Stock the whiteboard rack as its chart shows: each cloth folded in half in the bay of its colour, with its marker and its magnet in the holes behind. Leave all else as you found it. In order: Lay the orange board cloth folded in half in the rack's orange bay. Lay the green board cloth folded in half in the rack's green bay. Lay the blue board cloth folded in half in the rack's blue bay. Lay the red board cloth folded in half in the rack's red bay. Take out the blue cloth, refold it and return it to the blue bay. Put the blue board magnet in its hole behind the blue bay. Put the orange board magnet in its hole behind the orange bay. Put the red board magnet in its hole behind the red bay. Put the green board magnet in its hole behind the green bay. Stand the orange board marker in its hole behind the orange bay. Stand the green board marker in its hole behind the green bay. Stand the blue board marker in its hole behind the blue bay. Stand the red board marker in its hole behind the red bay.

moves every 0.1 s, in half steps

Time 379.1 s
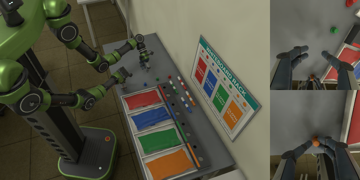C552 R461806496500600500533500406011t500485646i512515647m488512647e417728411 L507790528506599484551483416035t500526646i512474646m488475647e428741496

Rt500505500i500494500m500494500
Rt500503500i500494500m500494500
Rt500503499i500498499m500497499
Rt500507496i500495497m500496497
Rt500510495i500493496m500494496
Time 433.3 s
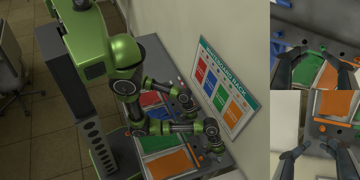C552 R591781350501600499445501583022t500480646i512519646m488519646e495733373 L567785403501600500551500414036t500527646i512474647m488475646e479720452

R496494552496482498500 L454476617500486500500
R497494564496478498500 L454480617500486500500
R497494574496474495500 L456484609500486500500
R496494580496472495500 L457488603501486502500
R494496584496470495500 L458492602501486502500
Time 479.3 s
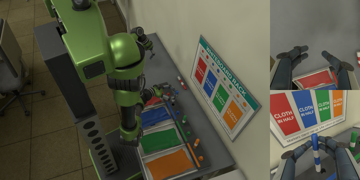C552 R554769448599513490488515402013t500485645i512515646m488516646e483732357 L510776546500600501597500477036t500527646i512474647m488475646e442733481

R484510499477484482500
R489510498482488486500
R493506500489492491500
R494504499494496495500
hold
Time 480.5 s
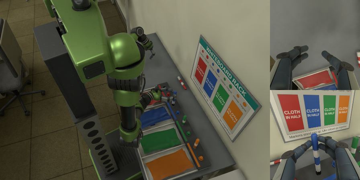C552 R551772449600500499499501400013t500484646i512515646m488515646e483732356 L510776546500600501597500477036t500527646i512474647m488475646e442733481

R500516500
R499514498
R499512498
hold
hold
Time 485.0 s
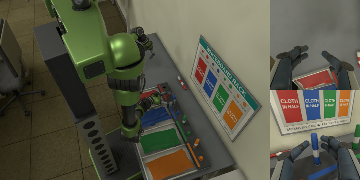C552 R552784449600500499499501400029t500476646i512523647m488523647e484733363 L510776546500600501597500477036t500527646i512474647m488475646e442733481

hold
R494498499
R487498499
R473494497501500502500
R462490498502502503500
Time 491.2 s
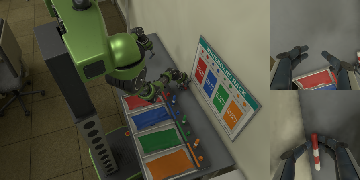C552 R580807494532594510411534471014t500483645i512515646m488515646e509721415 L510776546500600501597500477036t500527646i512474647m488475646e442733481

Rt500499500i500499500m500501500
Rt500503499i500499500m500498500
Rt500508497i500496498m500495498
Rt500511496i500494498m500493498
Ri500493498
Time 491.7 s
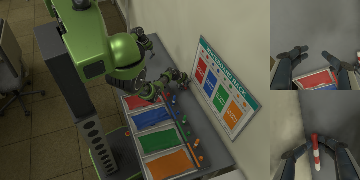C552 R580807494532594511411534471012t500485645i512515646m488515646e509721416 L510776546500600501597500477036t500527646i512474647m488475646e442733481

Rm500492498
hold
hold
R496494495
R492486493
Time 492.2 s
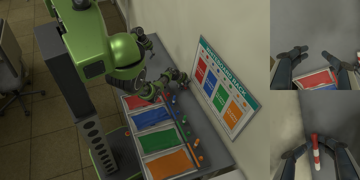C552 R580807494532594510411534471012t500485645i512514646m488514646e509721415 L510776546500600501597500477036t500527646i512474647m488475646e442733481

R487474492499500498500
R481464491498498497500
R476454490496498495500 L498498497
R475450493495496494500
R474448494491492487500
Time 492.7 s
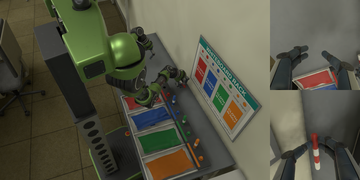C552 R576800493534594509412535469012t500485645i512514646m488514647e504725410 L510776546500600501597500477036t500527646i512474647m488475646e442733481

R471448494485488483500
R468446494482484479500
R466446490478482474500
R463446490476480470500
R463448490475480469500
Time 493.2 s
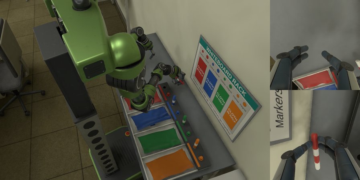C552 R570789492548588502422543454012t500485645i512514646m488514647e498728404 L510776546500600501597500477036t500527646i512474647m488475646e442733481

R461452491475480469500
R463456493476480468500
R463458493478480469500
R464460494478480469500
R462458495478482469500
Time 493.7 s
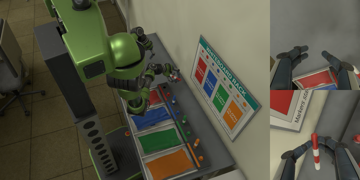C552 R562779490568573496443550435012t500485645i512514646m488514647e493730399 L510776546500600501597500477036t500527646i512474647m488475646e442733481

R460460497478482469500
R460460497478482469500
R461464494478482469500
R463466493479480468500
R464470494479480468500
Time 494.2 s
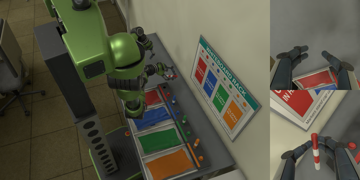C552 R555771490583555496464548420012t500485645i512514646m488514647e489731394 L510776546500600501597500477036t500527646i512474647m488475646e442733481

R465478493476480468500
R466482495478480469500t500508497i500492497m500492496
R468490494478482469500
R468494494478482469500
R469498495476482470500
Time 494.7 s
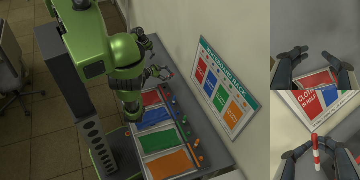C552 R548767489594535500486540409012t500485645i512514646m488514646e487732390 L510776546500600501597500477036t500527646i512474647m488475646e442733481

R470502492474480472500
R472504493474480472500
R474504492474480472500
R474506492476480473500
R476508490476482473500
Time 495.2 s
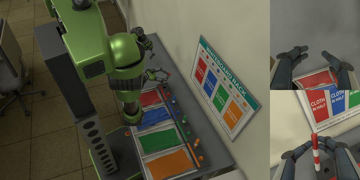C552 R543768488598516509505523403012t500485645i512514646m488514646e486733385 L510776546500600501597500477036t500527646i512474647m488475646e442733481

R477508492476482473500
R480510493477482475500
R482512493479484478500
R485510493481486481500
R486508495487490485500
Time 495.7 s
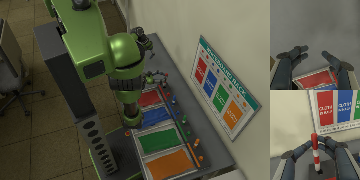C552 R539770487598502519519506402011t500485645i512514646m488514646e486733381 L510776546500600501597500477036t500527646i512474647m488475646e442733481

R489506495490492490500
hold
R498500497
hold
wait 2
R499502498499500498500
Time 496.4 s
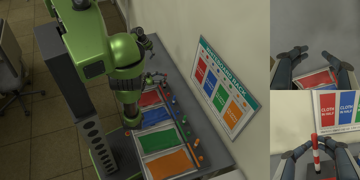C552 R538771487598500522522502402011t500485645i512514646m488514646e486733380 L510776546500600501597500477036t500527646i512474647m488475646e442733481

R500506500498500497500
R498510501
R497514500498500497500
R497514500
R498512497
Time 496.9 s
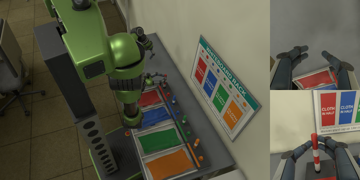C552 R538773487598498522522500402011t500485645i512514646m488514646e486733381 L510776546500600501597500477036t500527646i512474647m488475646e442733481

hold
hold
R499500498
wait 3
R502500499
R502502499
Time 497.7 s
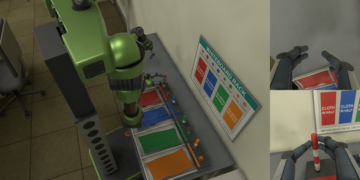C552 R538774487598498522522500402011t500485645i512514646m488514646e486733382 L510776546500600501597500477036t500527646i512474647m488475646e442733481

R502506499
R499510498
R499514498
R497514500
hold
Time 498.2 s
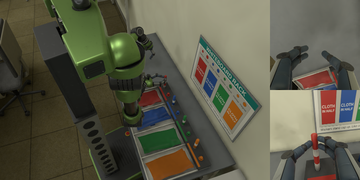C552 R538776488598498522522500402011t500485645i512514646m488514646e486733384 L510776546500600501597500477036t500527646i512474647m488475646e442733481

hold
hold
hold
R499506496
R499512496
R499520496
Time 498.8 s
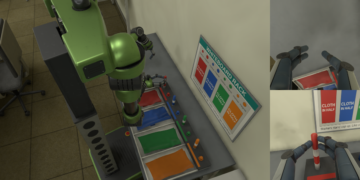C552 R538778487598498522522500402011t500485645i512514646m488514646e486733385 L510776546500600501597500477036t500527646i512474647m488475646e442733481

R500522497
R500522497
R500522497
R499518498i500491496
R499512498
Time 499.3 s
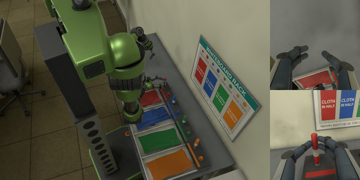C552 R538783487598498522522500402011t500485645i512514646m488514646e486733388 L510776546500600501597500477036t500527646i512474647m488475646e442733481

hold
R498502497
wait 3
Rt500506498i500494497m500495498
Rt500502499i500498499m500498499
Rt500499500i500501500m500501500
Rt500498500i500502500m500502500
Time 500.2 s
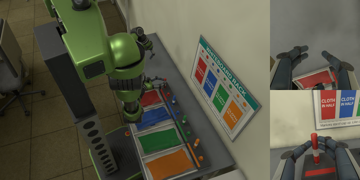C552 R538783487598498522522500402013t500484645i512514646m488515646e486733389 L510776546500600501597500477036t500527646i512474647m488475646e442733481

Rt500497500i500503500m500503500
Rt500496500i500504500m500504500
Rt500494500i500506500m500506500
Ri500505501m500505501
Ri500504501
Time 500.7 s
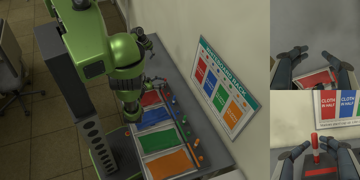C552 R538784487598498522522500402024t500479645i512520646m488520646e486733389 L510776546500600501597500477036t500527646i512474647m488475646e442733481

hold
Rm500501500
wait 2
R493498498t500491501i500509500m500509500 L496496498t500508500i500492500m500492500
R486496495t500483500i500517500m500517500 L493494498t500517500i500483500m500483500
R471492491t500476500i500524500m500524500 L489490498t500524500i500476500m500476500
R459484488503502500500t500473500i500527500m500527500 L484486499t500527500i500473500m500473500
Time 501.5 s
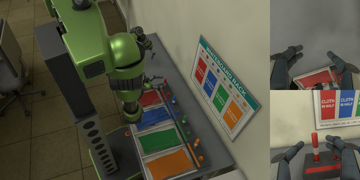C552 R536783487598498522522500402066t500458646i512541647m488541647e486733388 L509775546500600501597500477073t500546646i512456647m488456647e441733481

R451474486505502504500t500473500i500528500m500527500 L480484500t500524500i500472500m500473500
R448464486509502509500t500473500i500528500m500528500 L477480499t500522500i500479500m500479500
R454458484510502510500t500480500i500517500m500517500 L476478500i500487500m500487500
R458454483511502512500i500511499m500511499 L473478500t500510499i500491499m500490499
R467456479512502513500 L473478500t500505499
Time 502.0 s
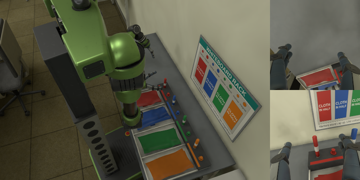C552 R526775484598503521520507402126t500425646i512573647m488572647e485733381 L504771547500600501597500477126t500573646i512428647m488428647e440733480

R472456476513502515500 L471478501
R476454470515502514500 L471478501
R478452466516504515500 L472478503
R482448461517504517500 L473480500
R485446456519504519500 L473478500
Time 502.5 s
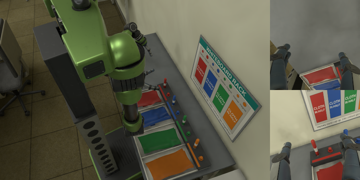C552 R522767479597512520517518403126t500425646i512574647m488574647e487734371 L499768547500600501597500477126t500575645i512426646m488426646e439733479

R491444450520504520500 L474478499
R496444446520504520500 L473478500
R500444443521504522500 L474478499
R502446442521504522500 L476480500
R504452445520504520500 L477480499
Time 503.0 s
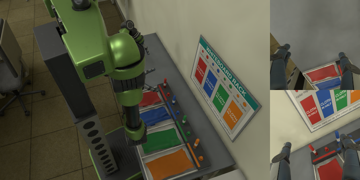C552 R521755467595526520510536407126t500425646i512574647m488574647e490732358 L493763547500600501597500477126t500575645i512426646m488426646e438733478

R506458451519504519500 L480484500
R506466461515504514500 L484486499
R504476472511504509500 L489492498
R503486483 L493494500
hold
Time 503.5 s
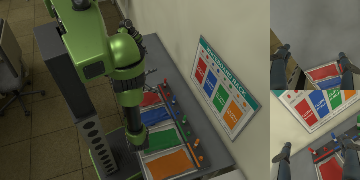C552 R522750460593532520504544411126t500425646i512574647m488574647e492730350 L491761548500600501597500477126t500575645i512426646m488426646e438733478

R499498496500500500500
R499498498
hold
hold
hold
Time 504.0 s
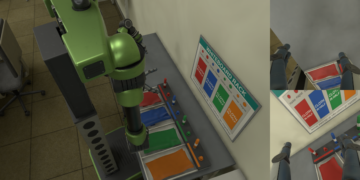C552 R522750460593532520504544410126t500425646i512574647m488574647e492730350 L491761548500600501597500477126t500575645i512426646m488426646e438733478

hold
hold
hold
hold
hold
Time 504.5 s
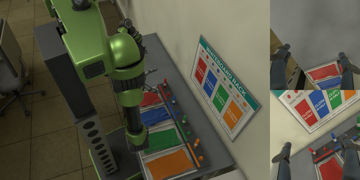C552 R522750460593532520504544410126t500425646i512574647m488574647e492730350 L491761548500600501597500477126t500575645i512426646m488426646e438733478

done
